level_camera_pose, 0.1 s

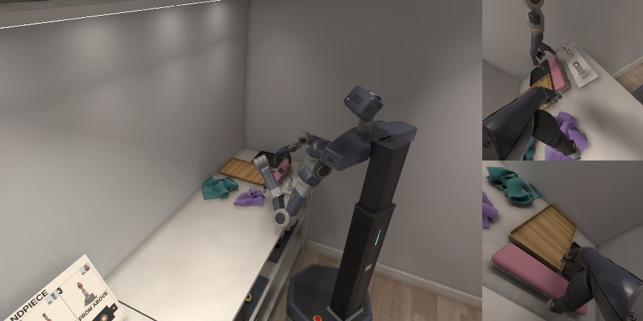R 294 1078 1803, 1 100 2, -90 0 44, 78, tips 15 0 124, 24 93 125, 6 93 125, -10 40 66, -22 39 60. L 177 1055 1518, -1 100 0, -36 0 -93, 96, tips 15 12 123, 21 -106 124, 4 -106 125, -13 -107 122, -28 -104 102. Base. Camera 1179, 1 51 86, 100 -2 0
R574770701501600502410500544078t500500500i500500500m500500500r500500500l500500500 L544764630499600500464500407096t500500500i500500500m500500500r500500500l500500500 B500500500

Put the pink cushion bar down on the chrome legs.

R572773701500600500410500544078
